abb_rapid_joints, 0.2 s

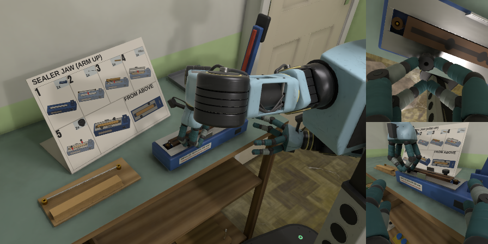R joints -29 11 -65 117 -68 -8 135, 206 196 92, 56 83 -2, 83 -56 1, 112, tips 19 -66 131, 19 66 131, -19 66 131, -19 -66 131. L joints 49 122 -67 143 -88 66 -30, 250 396 86, 0 0 -100, 58 -82 0, 18, tips 19 16 130, 19 -18 131, -19 -5 126, -19 6 126. Torso joints 655. Base. Camera -430 750 757, 71 -33 -62, -39 -92 4
T_ROB_R: MoveAbsJ [-29.3,10.8,-65.0,117.4,-67.7,-7.6,135.2], vmax, fine, tool0;
T_ROB_R: g_MoveTo 111.7;
T_ROB_R: Set_thumb [18.6,-65.9,131.1];
T_ROB_R: Set_index [18.6,65.7,131.2];
T_ROB_R: Set_middle [-18.6,65.7,131.2];
T_ROB_R: Set_ring [-18.6,-65.8,131.2];
T_ROB_L: MoveAbsJ [48.8,121.8,-67.2,142.6,-88.0,65.9,-30.2], vmax, fine, tool0;
T_ROB_L: g_MoveTo 18.2;
T_ROB_L: Set_thumb [19.0,16.0,129.9];
T_ROB_L: Set_index [18.6,-18.4,130.9];
T_ROB_L: Set_middle [-18.6,-5.4,126.3];
T_ROB_L: Set_ring [-18.6,6.0,126.2];
Set_torso [654.7];
Set_base [0.0,0.0,0.0];

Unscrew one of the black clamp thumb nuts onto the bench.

T_ROB_R: MoveAbsJ [-29.5,10.9,-64.9,117.5,-67.9,-7.4,135.2], vmax, fine, tool0;
T_ROB_R: Set_thumb [18.6,-65.8,131.2];
T_ROB_R: Set_ring [-18.6,-65.7,131.2];
T_ROB_L: MoveAbsJ [47.9,120.5,-65.7,142.7,-88.1,66.3,-7.1], vmax, fine, tool0;
T_ROB_L: g_MoveTo 3.4;
T_ROB_L: Set_thumb [18.9,1.4,123.9];
T_ROB_L: Set_index [18.6,7.2,119.0];
T_ROB_L: Set_middle [-18.6,4.4,120.7];
T_ROB_L: Set_ring [-18.6,-4.2,120.9];
Set_base [-0.2,0.0,0.0];
